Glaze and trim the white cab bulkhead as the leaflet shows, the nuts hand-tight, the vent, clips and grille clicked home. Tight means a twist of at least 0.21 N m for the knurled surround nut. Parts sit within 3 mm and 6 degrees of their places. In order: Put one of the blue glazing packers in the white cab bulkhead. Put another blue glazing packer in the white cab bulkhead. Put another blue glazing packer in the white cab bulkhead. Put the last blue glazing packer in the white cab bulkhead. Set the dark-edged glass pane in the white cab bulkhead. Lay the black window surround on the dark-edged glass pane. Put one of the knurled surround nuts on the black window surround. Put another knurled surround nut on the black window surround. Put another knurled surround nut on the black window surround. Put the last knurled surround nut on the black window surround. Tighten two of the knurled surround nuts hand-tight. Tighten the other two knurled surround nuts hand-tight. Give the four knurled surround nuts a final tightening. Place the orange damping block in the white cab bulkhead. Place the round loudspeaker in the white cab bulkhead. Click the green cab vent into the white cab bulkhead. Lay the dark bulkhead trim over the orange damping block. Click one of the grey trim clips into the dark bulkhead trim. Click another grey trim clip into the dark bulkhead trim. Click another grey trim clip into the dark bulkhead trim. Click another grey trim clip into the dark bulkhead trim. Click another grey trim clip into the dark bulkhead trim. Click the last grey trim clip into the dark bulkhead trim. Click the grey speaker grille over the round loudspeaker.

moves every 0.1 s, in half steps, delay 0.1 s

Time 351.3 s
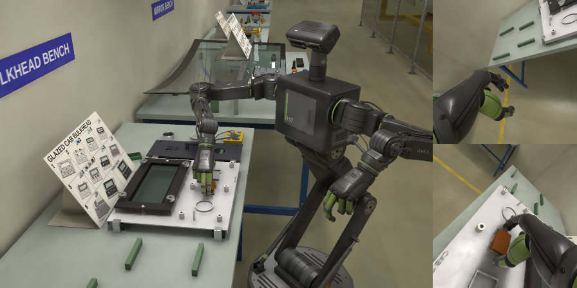C526 R487696570500600500486500401076t515502624i523593625m507593625r490540565l478540558e477639669 L579662476499600500592501539044t515483624i523424626m506424625r490460566l478461559e669632512

R498460511l501500501
R492446525
R481444552500504500500
R469454579
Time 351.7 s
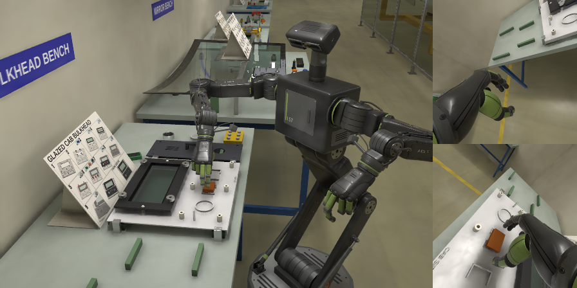C526 R485687574500600500485500401076t515502624i523593625m507593625r490540566l479539559e477636672 L579662476499600500592500539044t515483624i523424626m506424625r490460566l478461559e669632512

R463474598500504500500
R461490604500506500500e530488597
R461500606501506498500
R463500608501506498500
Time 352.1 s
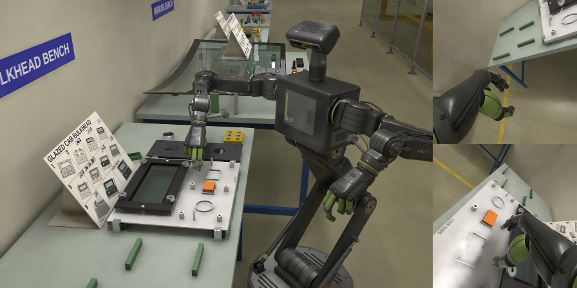C526 R477682595499600500481500402076t515502624i523593625m507593625r490540566l479539559e482632692 L579662476499600500592500539044t515483624i523424626m506424625r490460566l478461559e669633512

R464496606500506500500
R463494605500506500500
R461496606501506498500
R461498606501504498500
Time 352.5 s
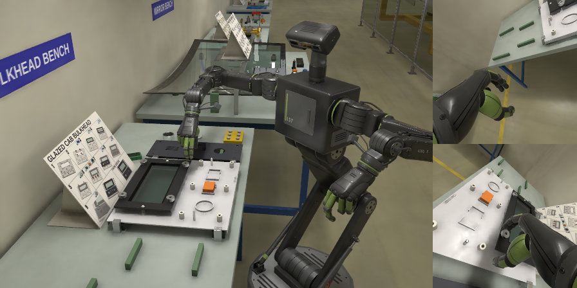C526 R469682618500600500477499403076t515502624i523593625m507593625r490540566l479539559e494632712 L579661476499600500592501539044t515483624i523424626m506424625r490460566l478461559e669633512

R460498605500504500500
R457498605500506500500
R457498603502506501500
R456498600502506501500
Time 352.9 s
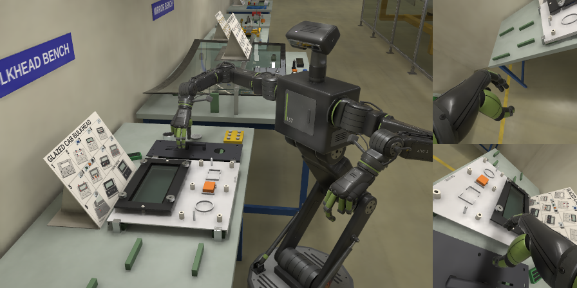C526 R460682641500600499473499404076t515502624i523593625m507593625r490540566l479539559e506631725 L579661476499600500592501539044t515483624i523424626m506424625r490460566l478461559e669633512

R460498602501506498500
R461500604501506498500
R463502605
R463502605500504500500
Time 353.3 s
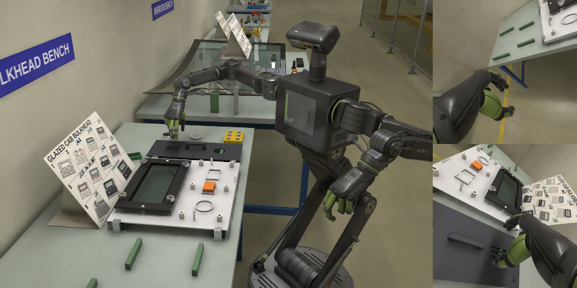C526 R451682663500600500469500405076t515502624i523593625m507593625r490540566l479539559e515630731 L579661476499600500592501539044t515483624i523424626m506424625r490460566l478461559e669633512

R461500604500506500500
R461500604502506501500
R462500602502506501500
R464504601501506498500
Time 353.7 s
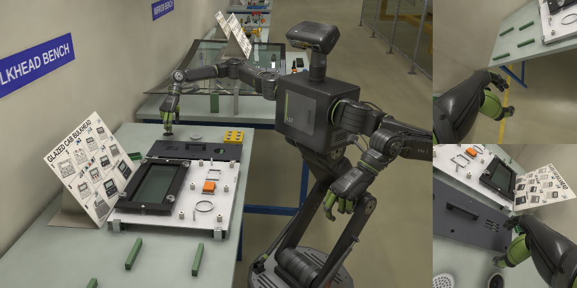C526 R442682687500600500465499406076t515502624i523593625m507593625r490540566l479539559e519629733 L579661476499600500592501539044t515483624i523424626m506424625r490460566l478461559e669633512

R462512599501506498500
R465530586502506501500
R475558560
R486572535
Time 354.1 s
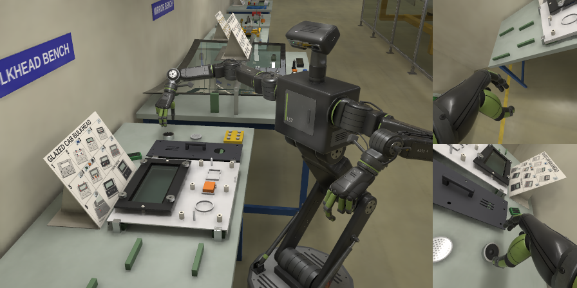C526 R435687707500600499461499408076t515502624i523593625m507593625r490540566l479539559e515630731 L579661477499600500592501539044t515483624i523424626m506424625r490460566l478461559e669633512

R494562516
R499540504
R501518498
hold
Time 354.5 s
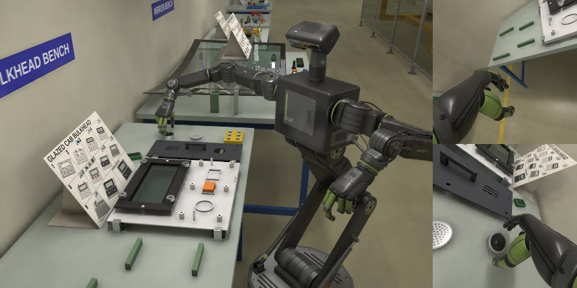C526 R433699710500600500461500408076t515502624i523593625m507593625r490540566l479539559e511632728 L579661477499600500592501539044t515483624i523424626m506424625r490460566l478461559e669633512

hold
hold
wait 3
R501498496
hold
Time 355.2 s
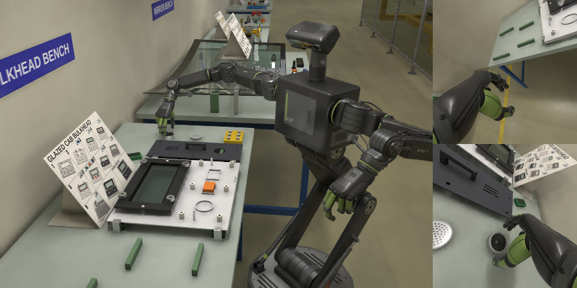C526 R434699710500600500461500408076t515502624i523593625m507593625r490540566l479539559e511632728 L579661477499600500592501539044t515483624i523424626m506424625r490460566l478461559e669633512

hold
hold
R500510497e490488494 Le503484503
R498520496
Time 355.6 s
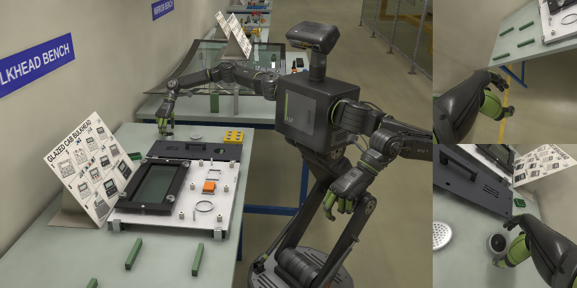C526 R434699709499600500461500408076t515502624i523593625m507593625r490540566l479539559e511631728 L579661477499600500592501539044t515483624i523424626m506424625r490460566l478461559e669633512

R498524496
R500522497
R500512500
R500506500
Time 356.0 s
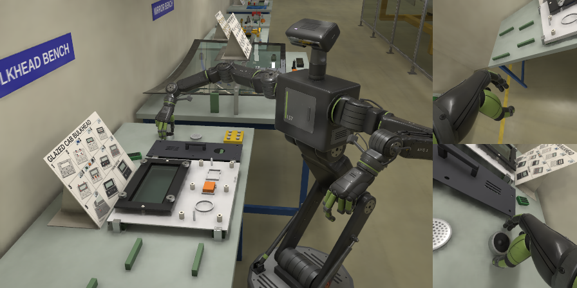C526 R433705709500600500461500408076t515502624i523593625m507593625r490540566l479539559e509631727 L579661476500600500592500539044t515483624i523424626m506424625r490460566l478461559e670631512

hold
hold
hold
Rt500513500i500486500m500488500
hold
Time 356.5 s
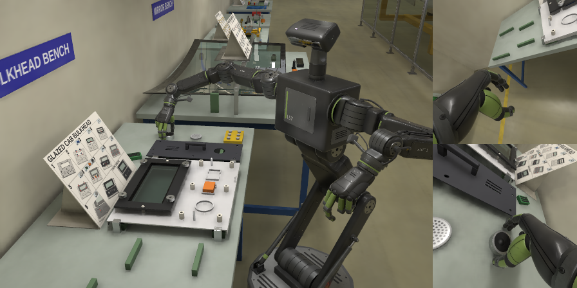C526 R433705709500600500461500408075t515502624i523592625m507592625r490540566l479539559e509631726 L579661476499600500592501539044t515483624i523424626m506424625r490460566l478461559e669631512

Rt500512500i500487500m500488500
Rt500499500i500498500m500492500
Rt500505500i500497500m500499500r500500499l500500499
Rt501515499i499494500m500497499r500500497l500500497
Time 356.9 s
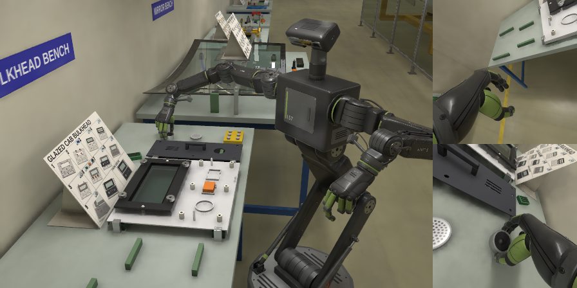C526 R433705709500600500461500408054t515510624i524580625m507579626r490540566l479539559e509631726 L579661476499600500592501539044t515483624i523424626m506424625r490460566l478461559e669631512

Rt501522497i499492499m500495498
Rt501519497i499491499r500500497l501500497
Rt501521497i499487499m499490498r500500497
Rt502520497m499489498l501501498
R501496498i499486498r500500497l500500498
